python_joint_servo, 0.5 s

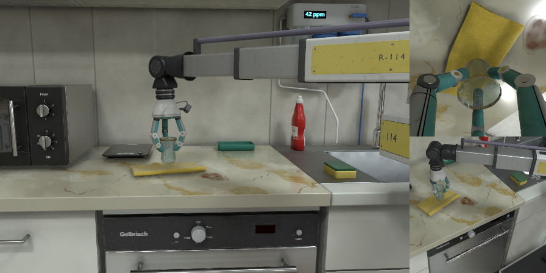R joints 40 153 156 -1 -92 -141, 614 -493 981, -4 4 -100, -18 98 4, 35, tips 0 -25 146, 23 13 146, -22 13 146. Torso joints 752. Camera 560 598 1192, -6 -99 -16, -100 6 0
arm.servo_j([0.698, 0.153, 0.156, -0.009, -1.613, -2.453])
arm.gripper.move(0.035)
arm.move_thumb(0.000, -0.025, 0.146)
arm.move_index(0.023, 0.013, 0.146)
arm.move_middle(-0.022, 0.013, 0.146)
torso.move(0.752)

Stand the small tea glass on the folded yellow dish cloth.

arm.gripper.move(0.021)
arm.move_thumb(0.000, -0.014, 0.142)
arm.move_index(0.008, 0.005, 0.140)
arm.move_middle(-0.008, 0.007, 0.140)
torso.move(0.749)
